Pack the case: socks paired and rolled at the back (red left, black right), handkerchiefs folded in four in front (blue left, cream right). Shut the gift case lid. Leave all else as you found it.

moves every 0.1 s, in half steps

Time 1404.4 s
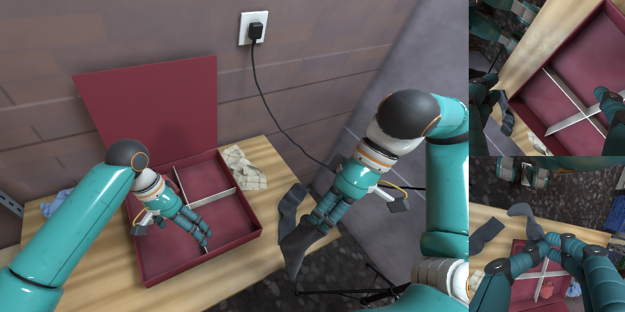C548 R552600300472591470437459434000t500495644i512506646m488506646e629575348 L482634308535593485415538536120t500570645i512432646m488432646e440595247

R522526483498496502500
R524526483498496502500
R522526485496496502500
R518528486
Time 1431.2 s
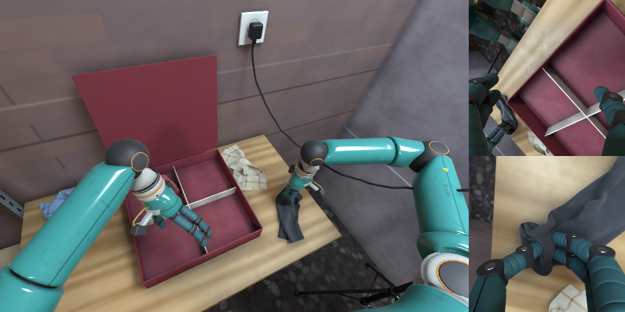C548 R567669359502600502428503430007t500488644i512512646m488512645e639604352 L482634308535593485415538536120t500570645i512432646m488432646e440596247

R500480500486500516500i500494498m500494498
R498478502484500518500t500507497i500493498
R500482502484500516500
R500486500484500518500
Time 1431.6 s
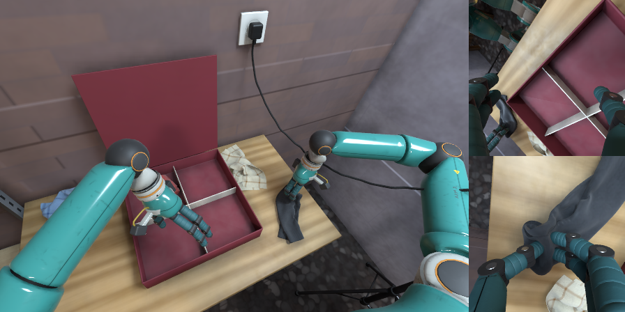C548 R567665359490599490429486431006t500489644i512512646m488512646e645602350 L482634308535593485415538536120t500570645i512432646m488432646e440596247

R500488500482500520500m500494498
R500490498482500518500
R500492500482500518500
R498492500484500518500e518492488
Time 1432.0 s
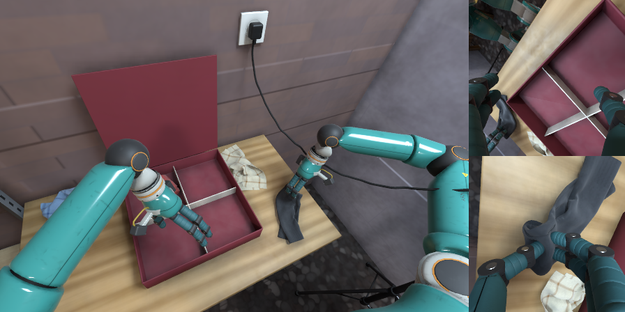C548 R566663358476594477432467434005t500489644i512512646m488512646e650602348 L482634308535593485415538536120t500570645i512432646m488432646e440596247

R500492500484500520500
R500492498482500520500
R500492500482500518500
R500496500480500518500
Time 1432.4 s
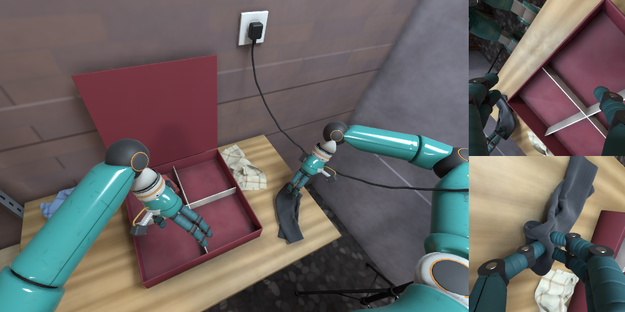C548 R566661358465587466437452439005t500489643i512512646m488512646e653601346 L482634308535593485415538536120t500570645i512432646m488432646e440596247

R500498500480500520500
R500498500482500522500
R500498500482500522500
R500498500482500520500
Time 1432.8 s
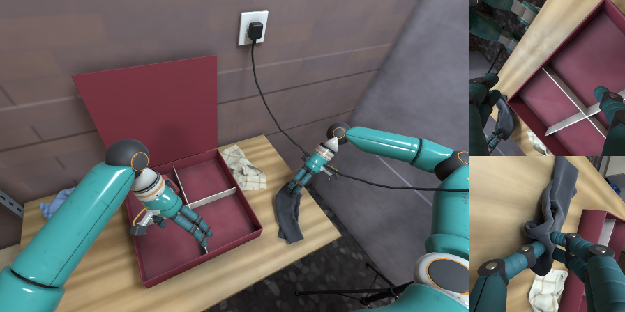C548 R565660357451573453447432449005t500490643i512512646m488512646e655604345 L482634308535593485415538536120t500570645i512432646m488432646e440596247

R500500500480500520500
R500502500478500521500
R502502500477500523500
R502502502477500523500
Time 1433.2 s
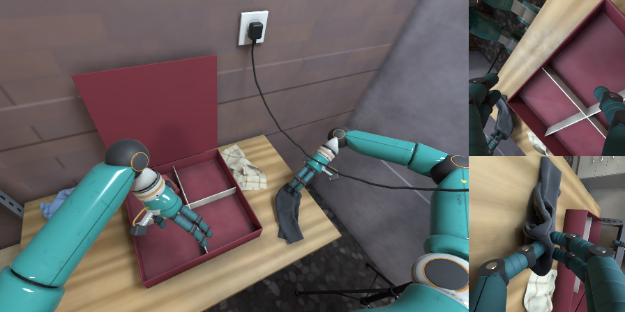C548 R565660357440556442460417461005t500490643i512512646m488512646e656608345 L482634308535593485415538536120t500570645i512432646m488432646e440596247

R500502502484500516500
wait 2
R500500500500500500500
R500500500
hold
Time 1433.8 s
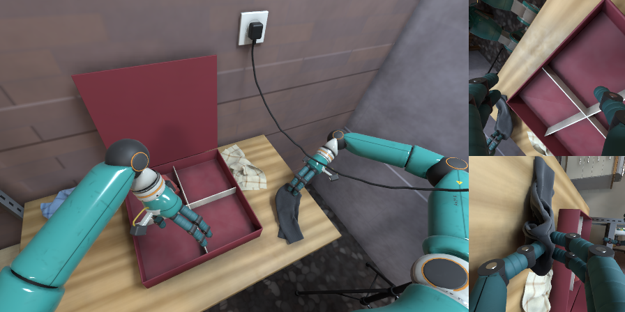C548 R565660357438550440464413465005t500490643i512512646m488512646e656611345 L482634308535593485415538536120t500570645i512432646m488432646e440596247

hold
hold
R500510500
R500518500
R502522500
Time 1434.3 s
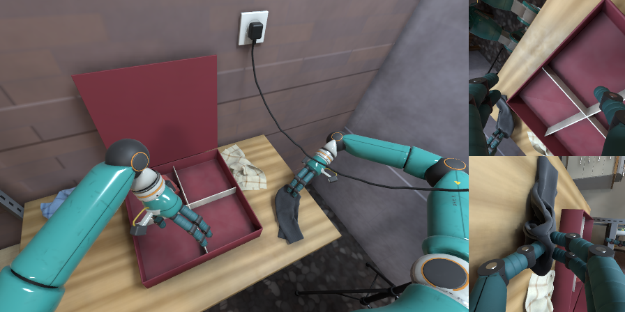C548 R565662357438550440464413465005t500490643i512512646m488512646e655612345 L482634308535593485415538536120t500570645i512432646m488432646e440596247

R504520502
R506514506
R508508510
R510506510
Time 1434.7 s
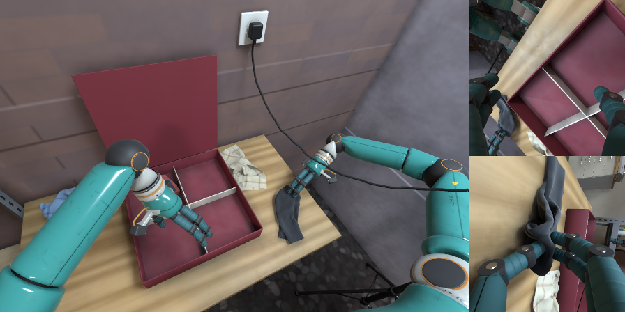C548 R567665359438550440464413465005t500490643i512512646m488512646e655613345 L482634308535593485415538536120t500570645i512432646m488432646e440596247

R512506510
R512506510
R510506512
R510504512502500498500e496494502
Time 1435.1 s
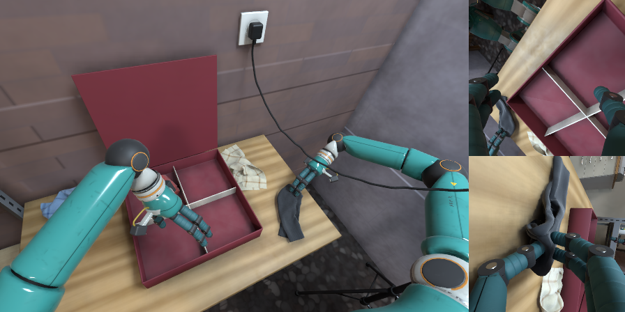C548 R569666361438550440464413465005t500490643i512512646m488512646e655614345 L482634308535593485415538536120t500570645i512432646m488432646e440596247

R510504510
R512504510504500496500
R514506508
R514502510504500496500
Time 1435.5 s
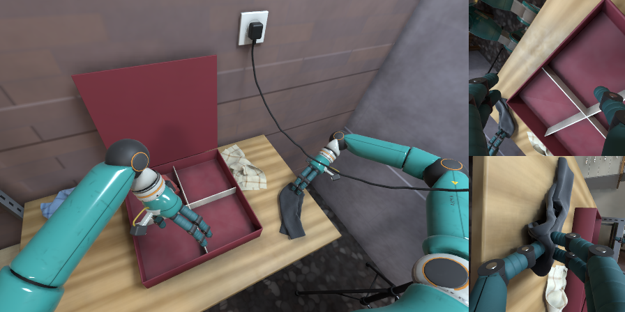C548 R572667364439553441462415463005t500490643i512512646m488512646e655613345 L482634308535593485415538536120t500570645i512432646m488432646e440596247

R512504510
hold
R502502502
hold
hold
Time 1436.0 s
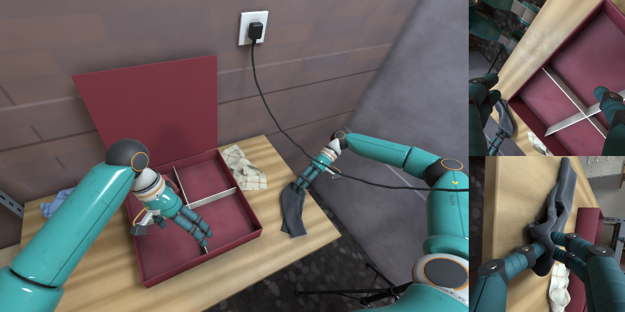C548 R573668365440554441461416462005t500490643i512512646m488512646e655613345 L482634308535593485415538536120t500570645i512432646m488432646e440596247

R500500502508500492500
R500498502514500484500
R500496502516500482500
R500498502518500482500t500506498
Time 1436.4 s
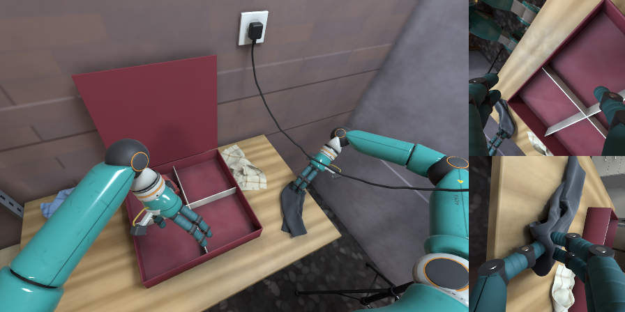C548 R573668365446566447453425454005t500490643i512512646m488511646e656610345 L482634308535593485415538536120t500570645i512432646m488432646e440596247

R500498500518500482500t500504499i500495498m500496498
R500498500518500482500t500498501i500500499m500501500
R500498500516500482500t500495502i500503501m500503501
R500498500516500482500t500492502i500506501m500506501
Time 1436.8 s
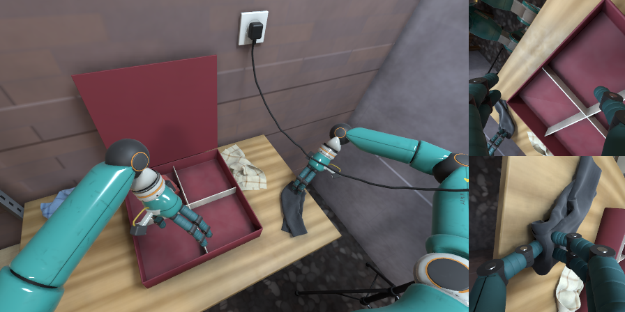C548 R573668365454577456445437446009t500487645i512513646m488513646e656606345 L482634308535593485415538536120t500570645i512432646m488432646e440596247

R502500502518500480500t500491501i500508501m500508501
R504502504520500478500t500495500i500505500m500505500
R504502504520500478500t500494500i500506500m500506500
R504498504520500478500t500497500i500503500m500503500
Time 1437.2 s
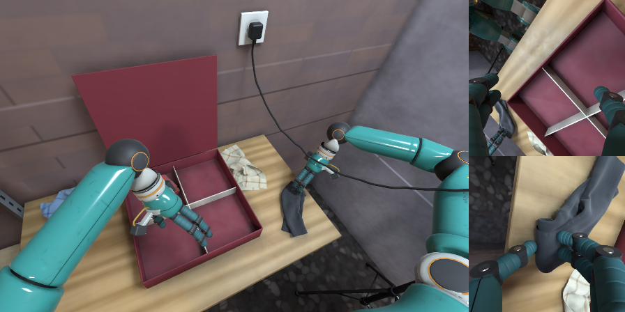C548 R574668366467589468436454438024t500479646i512520647m488520647e655603345 L482634308535593485415538536120t500570645i512432646m488432646e440596247

R502486502518496480500t500496500i500504500m500504500
R500472502518492484500t500497500i500504500m500503500
R500468500516490484500m500503500
R498470498516490484500t500498500i500503500m500503500e484482506
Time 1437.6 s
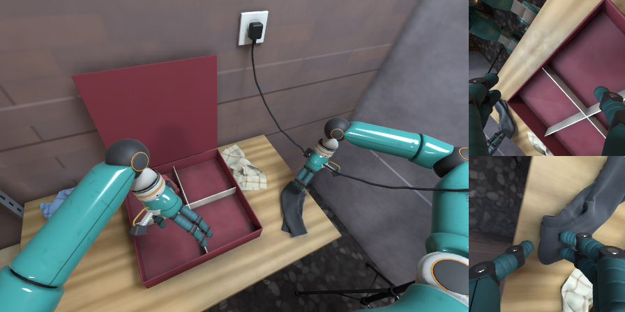C548 R575663367482597481435474429033t500474646i512525647m488524647e653601346 L482634308535593485415538536120t500570645i512432646m488432646e440596247

R492476492514484486500 Le500500500
R486482486512476490500t500498500i500502500m500503500
R484486482512472492500m500502500
R486488482512472492500t500497500i500502500m500502500
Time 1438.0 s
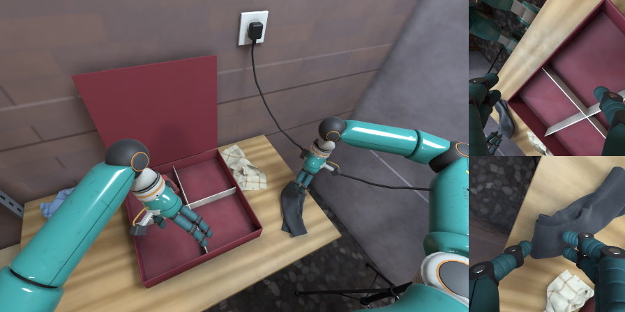C548 R573659364492599489447486416038t500472646i512527647m488527647e649598348 L482634308535593485415538536120t500570645i512432646m488432646e440596247

R484486482512472492500
R484488482510474492500m500501500
R490494490506484496500
R498498498
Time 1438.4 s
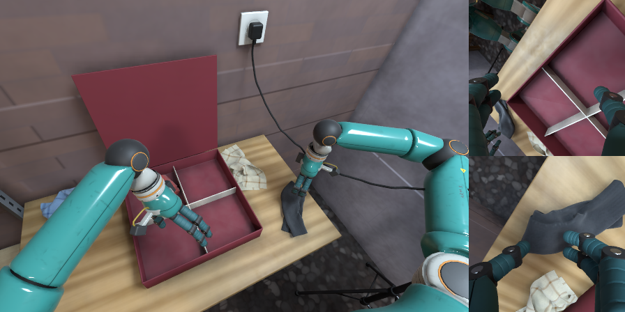C548 R570657361497600494460494409041t500470646i512528647m488528647e645598350 L482634308535593485415538536120t500570645i512432646m488432646e440596247

hold
hold
R496506496506504496500
R492512492510506494500
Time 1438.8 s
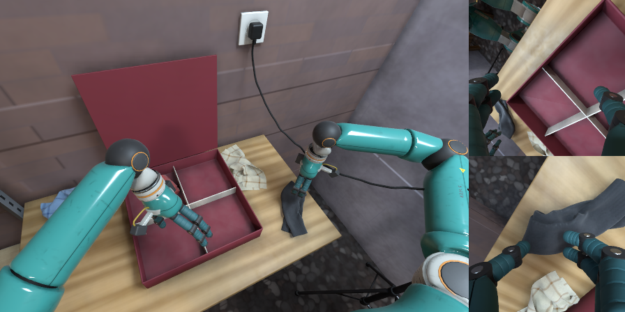C548 R570658361499600497458497409041t500470646i512528647m488528647e645598350 L482634308535593485415538536120t500570645i512432646m488432646e440596247

R490516490510506494500
R490516490510506494500t500501500m500499500
R490516490512506496500
R490516492512506496500
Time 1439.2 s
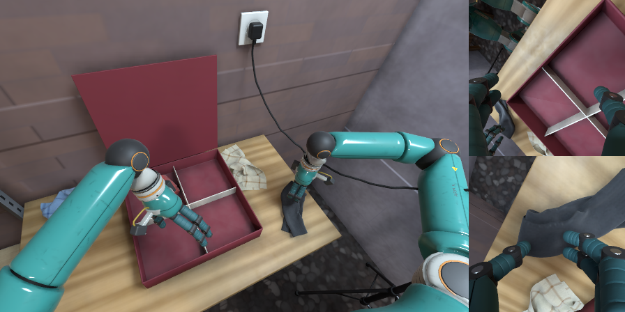C548 R568661359503600506454506411040t500471646i512528647m488528647e641600351 L482634308535593485415538536120t500570645i512432646m488432646e440596247

R492520494508504496500
R496520496504502496500
R498522498504504496500
R498522498506504498500
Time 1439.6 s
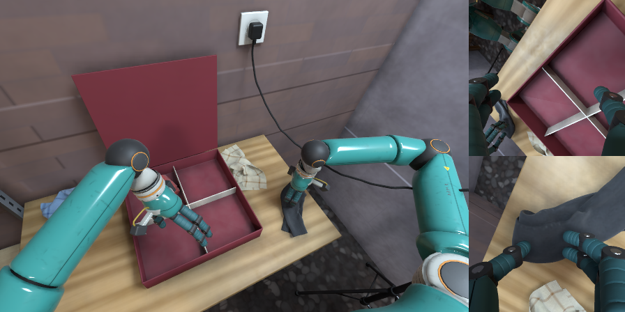C548 R567665359506599509452511413040t500471646i512528647m488527647e638602353 L482634308535593485415538536120t500570645i512432646m488432646e440596247

R498520498504502498500
R500518496504502498500
R500512498
hold
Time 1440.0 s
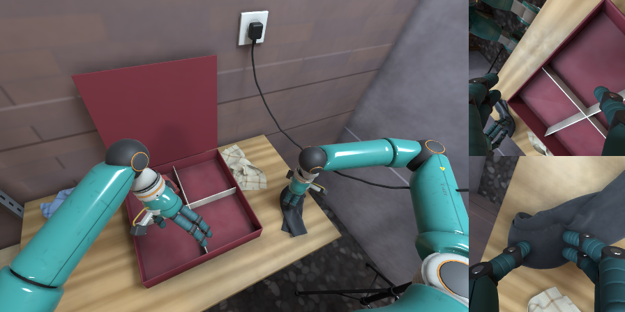C548 R567669358507599513451514414040t500471646i512528647m488527647e637604353 L482634308535593485415538536120t500570645i512432646m488432646e440596247

hold
R496502496502500498500t500505500i500495500m500496500
R494502494504500498500t500505499i500497499m500497499
R494502492504500498500t500509497i500494498m500493498
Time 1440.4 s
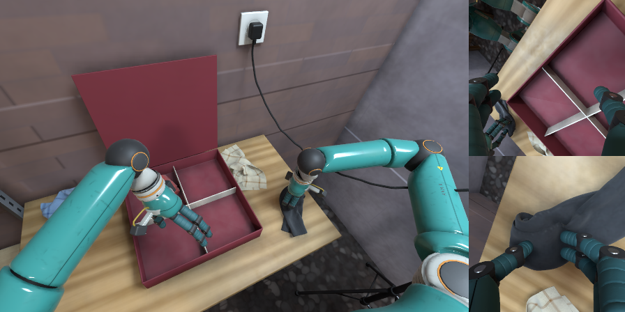C548 R566669357508599514451516414033t500475645i512524646m488525646e636604354 L482634308535593485415538536120t500570645i512432646m488432646e440596247

R494502490502500498500t500512497i500491498m500491498
R494504490502500498500t500510497
R496504492t500507498i500494499m500494499
Rt500506499i500495499m500495499
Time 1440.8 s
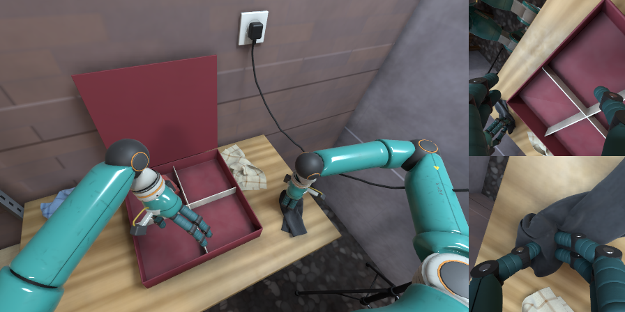C548 R565669355509598516451518415015t500484643i512516645m488517645e634604354 L482634308535593485415538536120t500570645i512432646m488432646e440596247

Rm500495499
Rt500505499i500496499
Ri500496500m500496500
Rt500504499i500496500m500496500
Rt500504499
Rt500505499i500496499m500496499
Rt500505499m500496499
Rt500505499i500496499m500495499
Ri500496499
Rt500506498
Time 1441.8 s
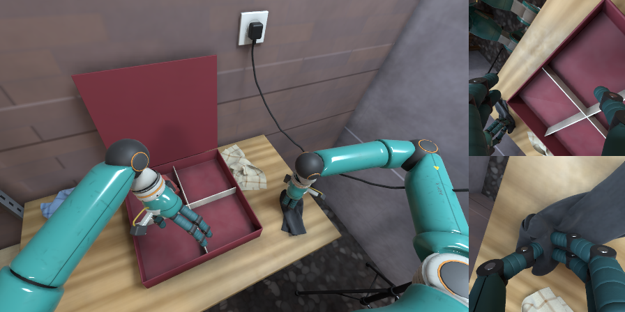C548 R565669355509598516451518415006t500489643i512512645m488512645e634604354 L482634308535593485415538536120t500570645i512432646m488432646e440596247

Ri500495499m500495498
hold
R500494500492500504500t500506498
R500484500480500510500
R500478500476500513500m500494498
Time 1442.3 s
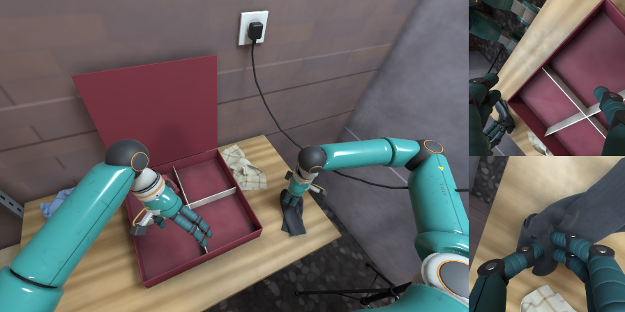C548 R565667355504600506451508413005t500489643i512511645m488512645e636604353 L482634308535593485415538536120t500570645i512432646m488432646e440596247

R502478500476500515500t500506498i500495498
R500480500476500515500
R500486498476500515500t500506498
R500490498476500513500
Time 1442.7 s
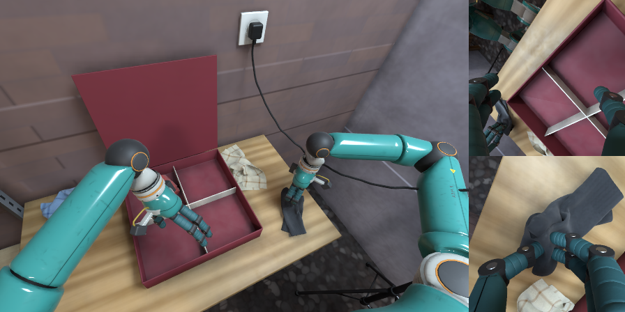C548 R565664354494599491451489414004t500490644i512511645m488511645e642602351 L482634308535593485415538536120t500570645i512432646m488432646e440596247

R500490500476500513500
R498490500476500513500i500494498
R498490500476500513500m500494498
R498490500476500513500
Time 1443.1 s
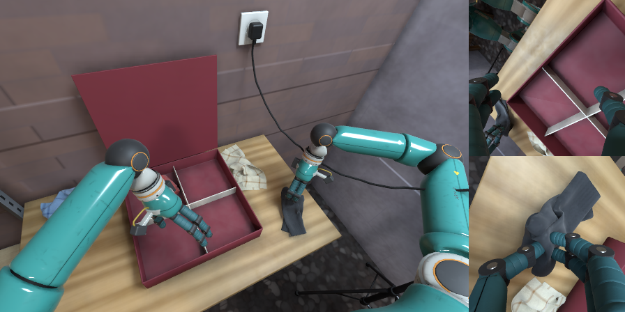C548 R564661354483594470454466418004t500490644i512511645m488511645e645603350 L482634308535593485415538536120t500570645i512432646m488432646e440596247

R500490498476500515500t500506497
R500492498476500515500
R500494500474500515500
R500496500474500513500t500506498
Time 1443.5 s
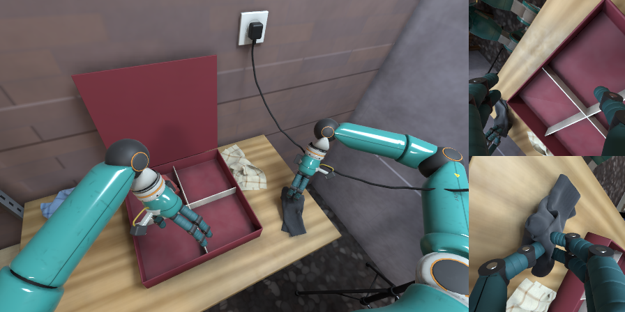C548 R564659353474586455458448425004t500490643i512511646m488511645e648605349 L482634308535593485415538536120t500570645i512432646m488432646e440596247

R500498500474500513500
R498496498474500515500e502512500
R498496498474500515500m500494498e500512500
R500498500476500513500e496516502
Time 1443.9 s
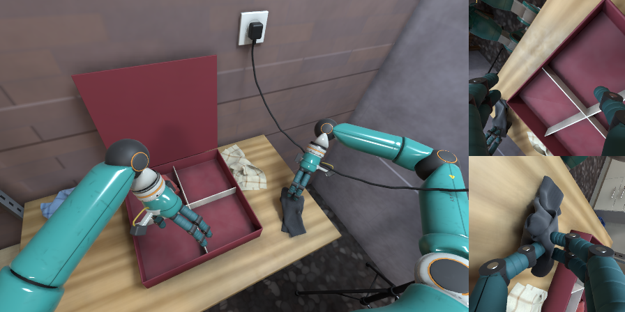C548 R563658353464570438465429439003t500490643i512511646m488511646e648608349 L482633308535593485415538536120t500570645i512432646m488432646e440596247

R502502500476500513500
R502506500478500512500t500506498i500494498
R500502502480500512500
R500502502478500512500m500493498
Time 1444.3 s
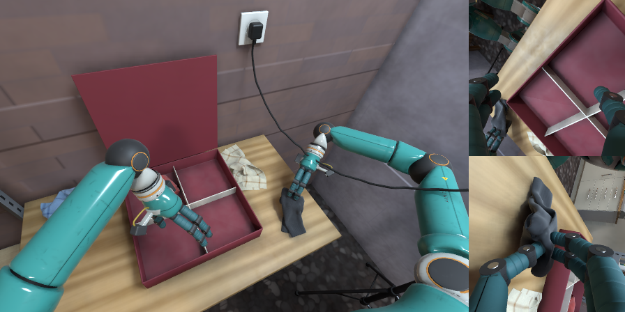C548 R564658353459555428472417452003t500491644i512511646m488511646e647613350 L482634308535593485415538536120t500570645i512432646m488432646e440595247

R500502500478500512500i500493498
R500502500486500508500t500507497
R500500500496500504500
Ri500493497m500493497
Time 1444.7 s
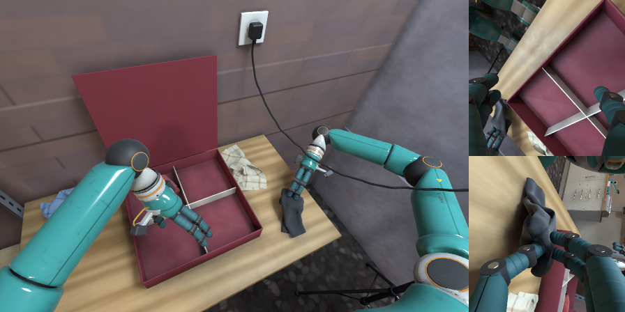C548 R564658353456547423477412459003t500491644i512511646m488511646e645617350 L482634308535593485415538536120t500570645i512432646m488432646e440595247

hold
R500502500
R500508500
R502514502
R502518502
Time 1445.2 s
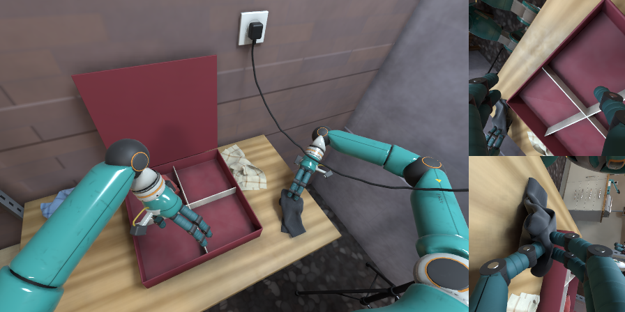C548 R564659353456547423477412459003t500491644i512511646m488510646e645617350 L482634308535593485415538536120t500570645i512432646m488432646e440595247

R502518504
R504514506
R506512510
R508510512
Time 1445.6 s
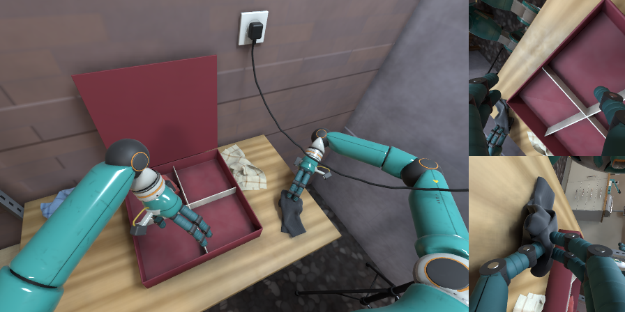C548 R564663354456547423477412459003t500491644i512511646m488510646e645619350 L482634308535593485415538536120t500570645i512432646m488432646e440595247

R508510514
R508508514
R508508512
R508508514502500498500
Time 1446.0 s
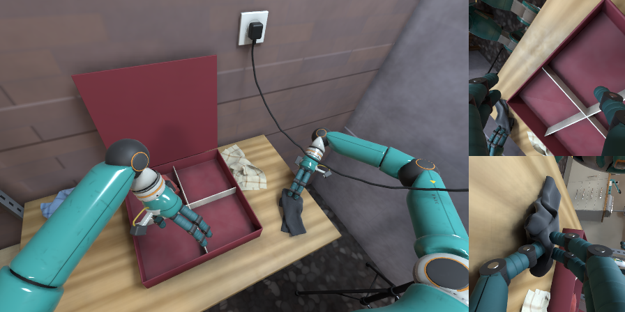C548 R566665357456547423477412459003t500491644i512511646m488510646e644620350 L482634308535593485415538536120t500570645i512432646m488432646e440595247

R508508516504500498500
R508506516504500498500e496492504
R510506514506500496500
R510504516506500496500
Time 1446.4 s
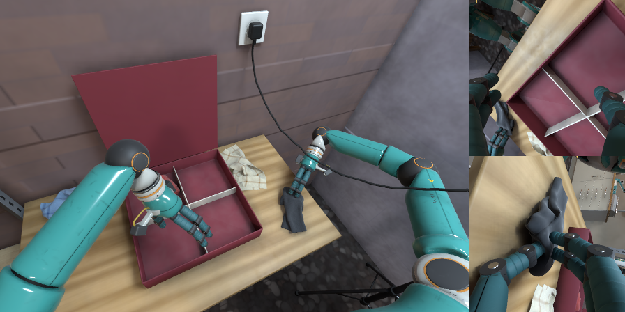C548 R568667360457550425475414456003t500491644i512510646m488510646e643619351 L482634308535593485415538536120t500570645i512432646m488432646e440596247

R508502516506500498500
R504504510504500498500
R502502504
hold
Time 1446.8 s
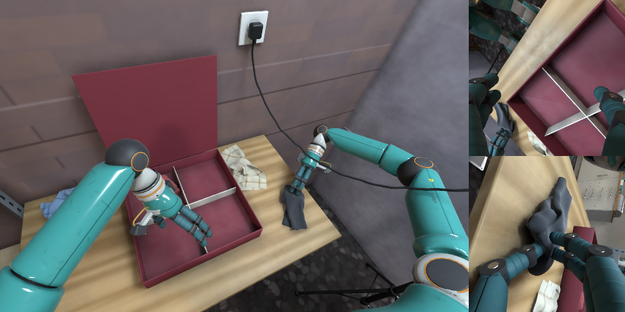C548 R569667363458553427474415454003t500491644i512510646m488510646e642619351 L482634308535593485415538536120t500570645i512432646m488432646e440596247

hold
R500498502510500494500
R500498502522500486500
R500496502528500485500t500505498i500495498m500495498
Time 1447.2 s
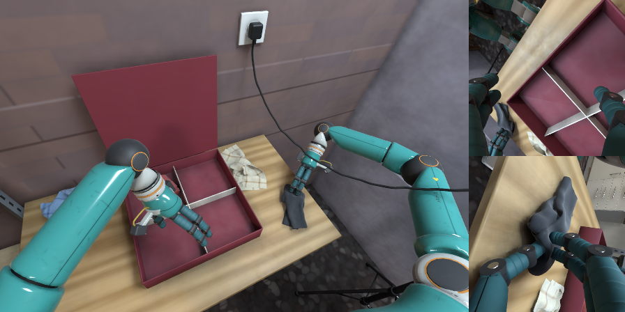C548 R570667363462563433469422445003t500491644i512510646m488510646e644617351 L482634308535593485415538536120t500570645i512432646m488432646e440596247

R500496502528500485500t500499501i500500499m500500499
R500498504526500485500t500495501i500503500m500504500
R500498504526500485500t500493501i500506500m500506500
R502500504526500485500t500490501i500508501m500508501
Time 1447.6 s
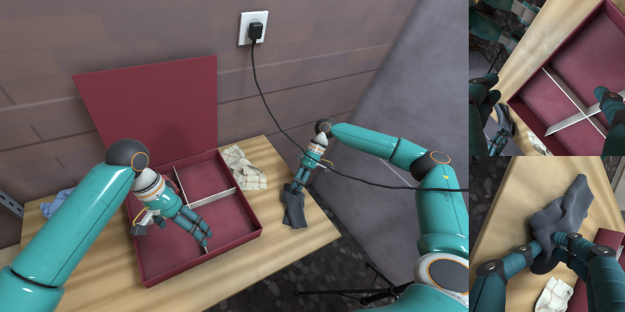C548 R570667364470579447461439431013t500484645i512515646m488515646e646611350 L482634308535593485415538536120t500570645i512432646m488432646e440596247

R504500506526500485500t500493501m500505501
R504502506526500485500t500493500i500507500m500506500
R502500504524500487500t500497500i500504500
R502492502520498488500t500497500i500504500m500504500
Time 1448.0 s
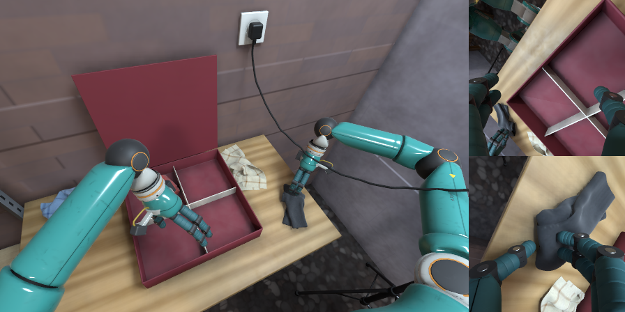C548 R571667366479591463455458421027t500477646i512522646m488521646e647607350 L482634308535593485415538536120t500570645i512432646m488432646e440596247

R502482500518494490500t500498500i500503500m500503500e498478500
R500478498518494490500t500498500
R498478498516494490500t500498500i500502500m500502500
R500478498516494492500m500502500
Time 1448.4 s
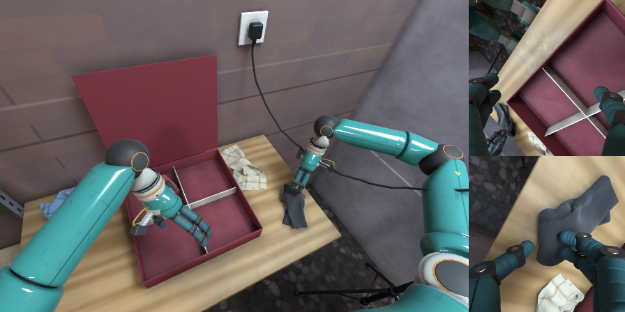C548 R571663366487596475456472415032t500475646i512524647m488524647e646603350 L482634308535593485415538536120t500570645i512432646m488432646e440596247

R500478496516492492500t500498500i500502500m500503500
R494480490514484492500m500502500
R490482484514476494500t500497500i500503500m500502500
R488484482514474496500i500502500
